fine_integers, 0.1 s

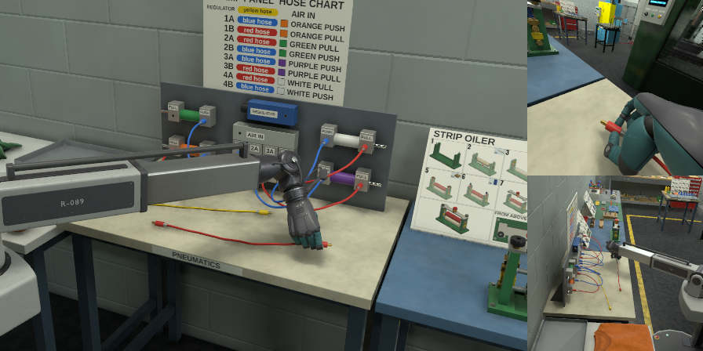R 688 -470 24, 27 -30 -92, -83 -55 -7, 0, tips 18 37 103, 19 59 103, 7 32 71, -8 29 65, -17 31 57. Base. Camera -445 -954 719, 80 47 -38, 52 -85 4
68777,-46954,2426,25911,-14147,5870,0,1794,3657,10333,1897,5926,10295,709,3195,7121,-769,2853,6507,-1682,3051,5669,0,0,0

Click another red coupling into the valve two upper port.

65953,-44794,7013,25269,-15725,5870,54,1994,5257,9333,2297,4326,9195,698,3201,6848,-770,2832,6187,-1678,3140,5536,-3,7,2
